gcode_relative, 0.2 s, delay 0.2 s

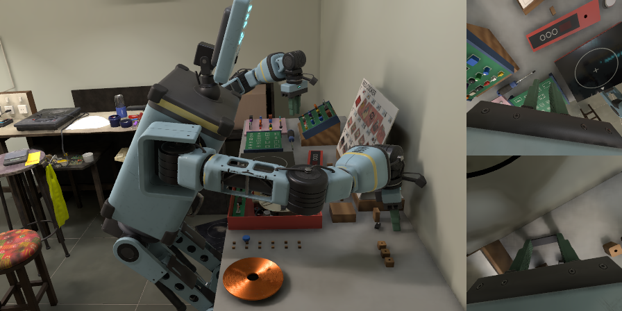R 672 -154 14, 20 -6 -98, -26 -97 1, 49. L 410 386 197, 0 0 -100, -70 -71 0, 21. Base. Camera 323 -1150 673, -11 91 -39, 99 9 -7

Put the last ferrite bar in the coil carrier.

T1 G91 G1 X-5.7 Y-5.5 Z9.0 A0.0 B0.2 C4.1 S38.8
